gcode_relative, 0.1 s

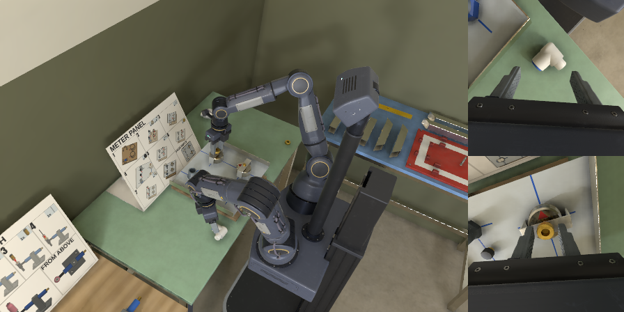R 476 -99 111, 0 0 -100, -21 -98 0, 37. L 304 207 85, -20 -16 -97, -64 77 0, 78. Base. Camera -79 997 1296, 28 -65 -70, -87 -48 10

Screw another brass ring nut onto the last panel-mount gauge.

T1 G91 G1 X0.0 Y0.0 Z0.0 A-0.1 B0.0 C6.4 S0.0
